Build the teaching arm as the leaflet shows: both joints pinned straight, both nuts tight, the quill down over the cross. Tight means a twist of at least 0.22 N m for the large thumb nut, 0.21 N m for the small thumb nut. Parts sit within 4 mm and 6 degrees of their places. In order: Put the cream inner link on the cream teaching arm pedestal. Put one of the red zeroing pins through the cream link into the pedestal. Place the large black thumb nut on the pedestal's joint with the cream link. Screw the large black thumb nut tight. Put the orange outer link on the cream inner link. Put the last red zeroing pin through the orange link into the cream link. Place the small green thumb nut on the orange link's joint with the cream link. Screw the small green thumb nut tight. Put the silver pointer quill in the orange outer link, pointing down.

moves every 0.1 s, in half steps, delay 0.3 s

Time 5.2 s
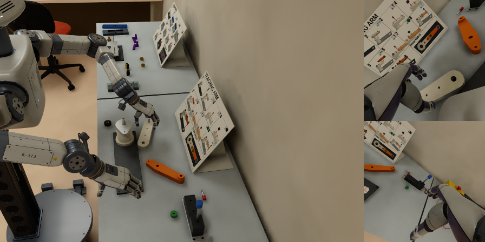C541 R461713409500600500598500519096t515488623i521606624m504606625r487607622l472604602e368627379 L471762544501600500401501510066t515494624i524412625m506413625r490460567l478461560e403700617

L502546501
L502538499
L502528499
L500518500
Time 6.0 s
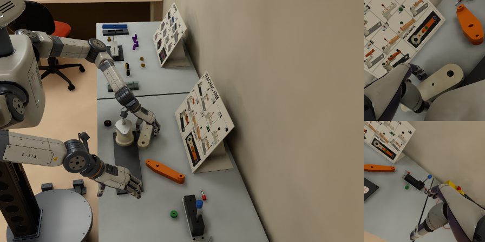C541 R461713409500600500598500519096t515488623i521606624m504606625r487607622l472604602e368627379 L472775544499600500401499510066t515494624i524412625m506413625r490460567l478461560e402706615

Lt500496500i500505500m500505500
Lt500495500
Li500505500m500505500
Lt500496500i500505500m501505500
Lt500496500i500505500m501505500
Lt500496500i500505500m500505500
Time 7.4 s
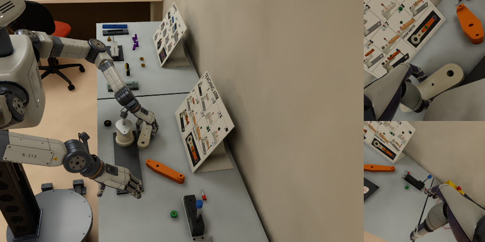C541 R461713409500600500598500519096t515488623i521606624m504606625r487607622l472604602e368627379 L472775544500600500401500510047t515489625i524426626m506427626r490460566l479461560e402706615

L500488500i499509499r500500497e505488503
L502476499r500500497l500500498
L500464500m500508498r500500497l500500498
L498452501
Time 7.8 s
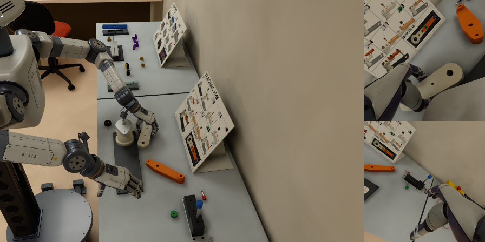C541 R461713409500600500598500519096t515488623i521606624m504606625r487607622l472604602e368627379 L472775544500600500401500510045t515486624i524426625m507426625r490460563l479461556e402706615

L498450501r500499497l500499498
L500466500
hold
Li500508498r499499499l500499499
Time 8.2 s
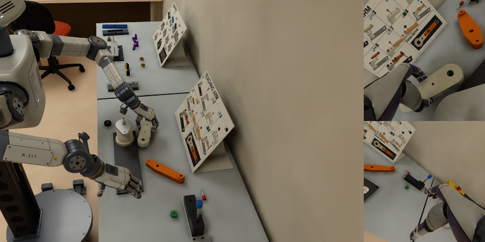C541 R461713409499600500598501519096t515488623i521606624m504606625r487607622l472604602e368627379 L472769544500600500400500510045t515486624i523426626m506427625r490460559l479461553e403702616

hold
L498494501
L498458499r500498499l500499500
L497414497e508456512
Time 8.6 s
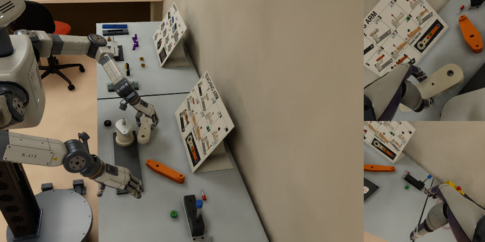C541 R461713409500600500598500519096t515488623i521606624m504606625r487607622l472604602e368627379 L472764544500600500400500510045t515486624i524426626m506427625r490459557l479460552e403701617

L490394488500506500500e512444511
L478396475500512500500e512448507
L466412454498522501500e514460498
L454430434497532503500e518470489
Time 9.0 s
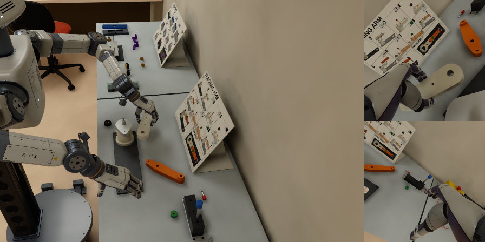C541 R461713409499600500598501519096t515488623i521606624m504606625r487607622l472604602e368627379 L472758544500600500400500510045t515486624i524426625m506427625r490458556l478458551e404696618

L446450422497538503500e522476481
L441462417498538501500e524482476
L436476415498538501500e527492469
L439486418497536503500e526498467
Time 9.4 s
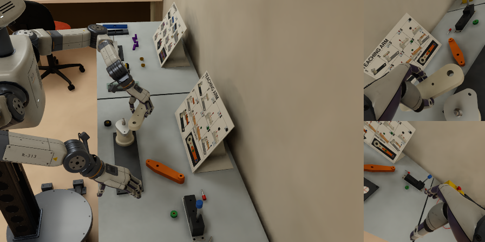C541 R461713409500600500598500519096t515488623i521606624m504606625r487607622l472604602e368627379 L465736535499600499403500525045t515486624i524426625m506427625r490457556l478458551e407688618

L459512445497522503500
L483532478498512501500
L497530497500526500500
L502510501500548500500
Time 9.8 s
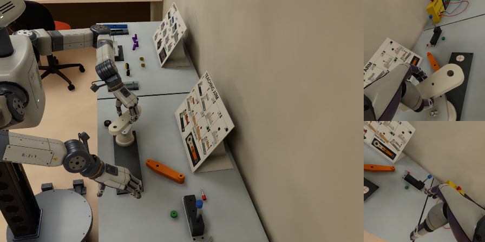C541 R461713409499600500598501519096t515488623i521606624m504606625r487607622l472604602e368627379 L452730516498600498414499552045t515486624i524426625m506427625r490457556l478458551e412685612

L500500500500560500500
L499498498498562501500
L499498498498562501500
L502498499500562500500
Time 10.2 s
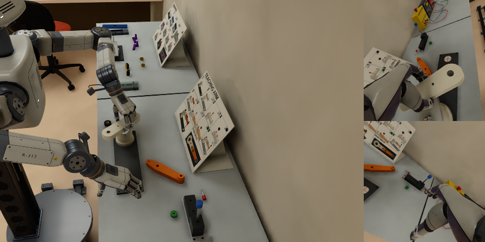C541 R461713409499600500598501519096t515488623i521606624m504606625r487607622l472604602e368627379 L449736513497600498428499569045t515486624i524426625m506427625r490457556l478458551e412687612

L502498499500562500500
L500498500500564500500
L498498501500564500500
L500498500500564500500
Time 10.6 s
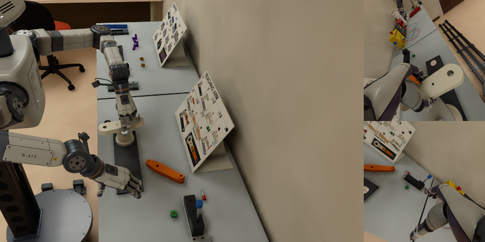C541 R461713409500600500598500519096t515488623i521606624m504606625r487607622l472604602e368627379 L449736513496600499461499592045t515486624i524426625m506427625r490457556l478458551e412686612

L500500500500562500500e522508460
L499500498500562500500
L499500498500562500500
L499498498500564500500e525496449
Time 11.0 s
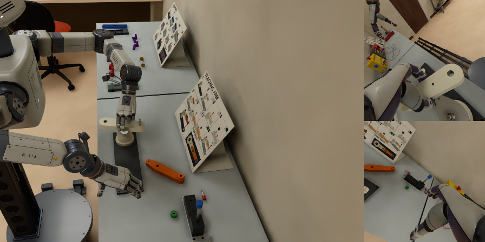C541 R461713409500600500598501519096t515488623i521606624m504606625r487607622l472604602e368627379 L449735513496600501507499600045t515486624i524426625m506427625r490457556l478458551e416688606

L500498500500564500500
L500498500500562500500
L499498498502562499500
L499498498502562499500e519486443
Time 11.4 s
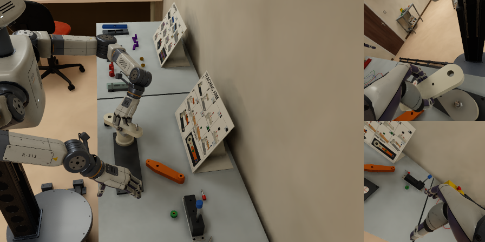C541 R461713409499600500598501519096t515488623i521606624m504606625r487607622l472604602e368627379 L449736513497600502557500582045t515486624i524426625m506427625r490457556l478458551e421689596

L500498500500564500500
L500500500500560500500
L500500500502538499500
L500498500502514499500
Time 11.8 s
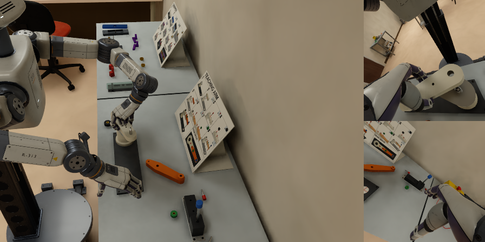C541 R461713409500600500598501519096t515488623i521606624m504606625r487607622l472604602e368627379 L448736513498600503588500547045t515486624i524426625m506427625r490457556l478458551e425688584

hold
hold
L499508498t501482498
L501516496499498498500t501481497i499509498m500509497
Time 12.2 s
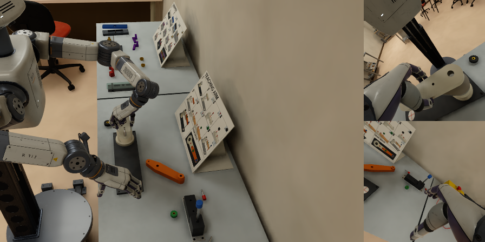C541 R461713409499600500598501519096t515488623i521606624m504606625r487607622l472604602e368627379 L449736513499600504598500519045t515486624i524426625m506427625r490457556l478458551e427687577

L501526496e499508498
L499530498e499508498
L500524500
L501516502
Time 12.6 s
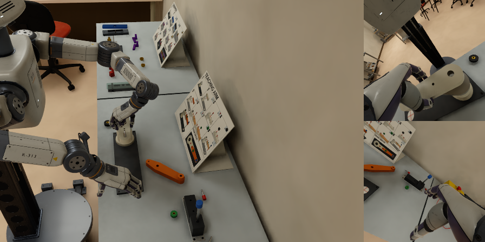C541 R461713409500600500598500519096t515488623i521606624m504606625r487607622l472604602e368627379 L449737513500600504598499520045t515486625i524426625m506427625r490457556l478458551e427688577

L500508500
L500502500
hold
hold
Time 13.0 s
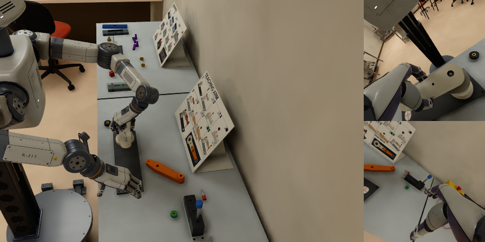C541 R461713409499600500598501519096t515488623i521606624m504606625r487607622l472604602e368627379 L449743513500600504598499520044t515486625i524427625m507427625r490457556l478458551e427690576

L498500501498500499500
L498502501496500499500
hold
hold
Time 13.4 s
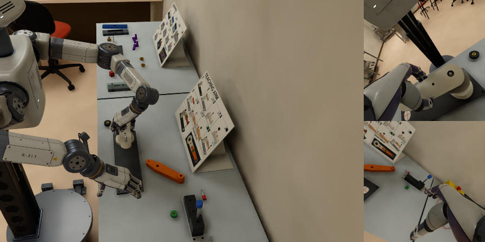C541 R461713409500600500598500519096t515488623i521606624m504606625r487607622l472604602e368627379 L449743513500600504598499520044t515486625i524426625m507427625r490457556l478458551e427690576

hold
L502504499502498499500
L501510498504498501500
L499514498504500501500
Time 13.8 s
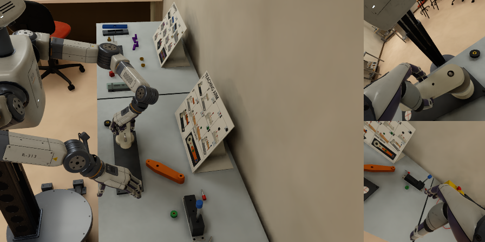C541 R461713409500600500598500519096t515488623i521606624m504606625r487607622l472604602e368627379 L449744513501600502598499520044t515486625i524427625m507427625r490457556l478458551e427690577

L498514501
L498508501
hold
hold
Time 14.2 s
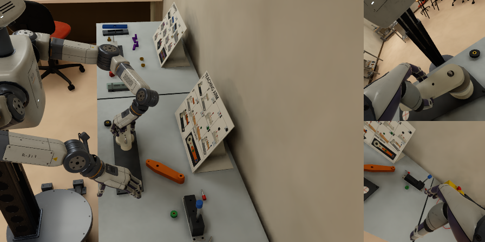C541 R461713409500600500598500519096t515488623i521606624m504606625r487607622l472604602e368627379 L449746513500600504598499521044t515486625i524427625m507427625r490457556l478458551e427691576

L500502500t501490499i499504499m500504499
L500500500t501500500i500500501m500501500
Lt500502500i500498500m500498500
Lt500504500i500496500m500496500
Lt500509500i500488500m500487500r500501502l500501501
